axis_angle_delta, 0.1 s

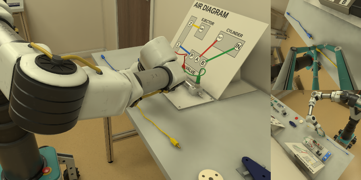R 444 -188 17, -6 64 -76, 6 -76 -65, 6, tips 0 -6 198, 10 4 198, -10 4 198. Base. Camera 162 -897 494, 35 78 -52, 91 -41 0

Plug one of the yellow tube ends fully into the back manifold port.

position: 0.0 0.0 1.0; gripper: 0.0; thumb: 0.0 0.3 -0.1; index: -0.6 -0.2 -0.2; middle: 0.5 -0.2 -0.2
